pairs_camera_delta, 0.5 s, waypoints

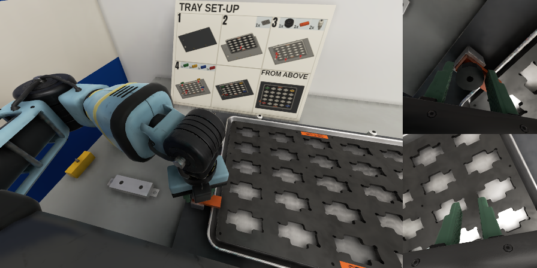R 547 105 300, 22 27 94, 90 31 -30, 24. L -6 149 371, 1 67 74, 97 -18 15, 46. Base. Camera 431, 0 -68 -73

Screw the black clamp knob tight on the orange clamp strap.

R: position x=+0 y=+0 z=+0 | L: position x=+0 y=+0 z=+0 rotation rx=-0.1 ry=-0.1 rz=-0.1 grip=-16 | base forward=+0 left=+0 turn_left=+0.0
